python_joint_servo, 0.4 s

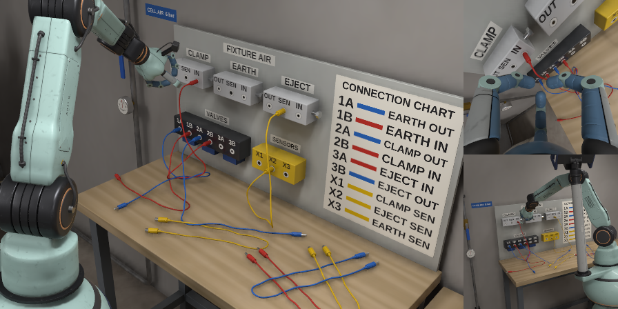R joints -37 15 99 -64 33 -113, 565 285 354, 75 2 -66, -63 -28 -72, 21, tips 0 -18 133, 16 9 132, -16 9 133. Torso joints 280. Base. Camera -397 -860 880, 64 61 -46, 69 -72 0
arm.servo_j([-0.646, 0.265, 1.723, -1.120, 0.572, -1.979])
arm.gripper.move(0.021)
arm.move_thumb(0.000, -0.018, 0.133)
arm.move_index(0.016, 0.009, 0.132)
arm.move_middle(-0.016, 0.009, 0.133)
torso.move(0.280)
base.move(0.000, 0.000, 0.000)

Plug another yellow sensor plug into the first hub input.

arm.servo_j([-0.479, 0.049, 2.124, -1.448, 0.117, -2.124])
